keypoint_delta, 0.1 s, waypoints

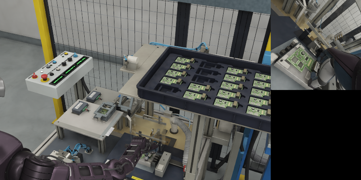R 72 1160 1071, 13 99 -3, 45 -3 89, 24, tips 13 14 90, 13 65 91, 5 37 60, -9 35 51, -18 33 47. Camera 1212, 0 57 82, 100 0 0

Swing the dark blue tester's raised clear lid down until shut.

R498494500499501496503501504t500500500i500500500m500500503r500499503l500500499
